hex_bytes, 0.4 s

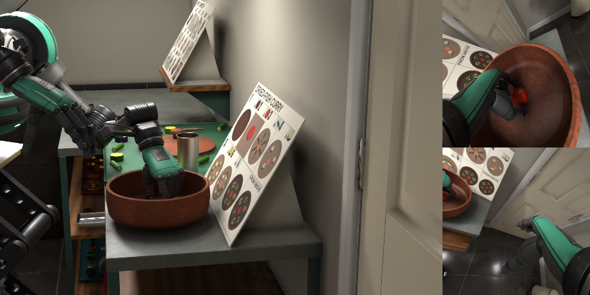R -289 335 1197, 1 100 0, 100 -1 -9, 96, tips 15 -12 123, 21 106 124, 4 106 125, -13 107 122, -28 104 102. L -142 558 1501, -1 100 -1, -56 0 83, 37, tips 15 -12 124, 15 -84 125, 6 -43 71, -10 -40 62, -22 -40 55. Base. Camera 582, 0 27 96, 100 0 0

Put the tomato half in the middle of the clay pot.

8008008008008008000008008008008008008008008008008008008008008008007E181A65E8027F37F29DA7FB7DE7FF80081A8008007FF80C805803823803802825800800800
